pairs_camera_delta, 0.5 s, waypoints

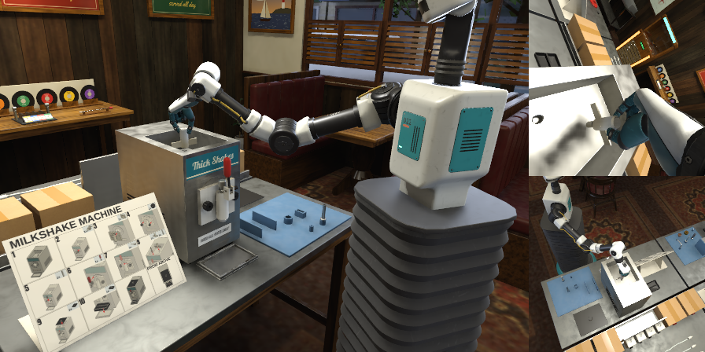R -280 -160 1340, 2 81 59, -98 -11 18, 12, tips 16 27 124, 15 64 125, 6 45 62, -10 43 56, -22 41 51. Base. Camera 759, 3 -93 -36

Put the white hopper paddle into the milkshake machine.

position x=-3 y=+9 z=+4 rotation rx=+1.2 ry=-1.4 rz=-0.9 grip=-12 thumb thumb_x=+3 thumb_y=+26 thumb_z=-9 index index_x=+5 index_y=-26 index_z=-10 middle middle_x=+0 middle_y=+0 middle_z=+0 ring ring_x=+0 ring_y=+0 ring_z=+0 little little_x=+1 little_y=-1 little_z=+0 | base forward=+0 left=+0 turn_left=+0.0
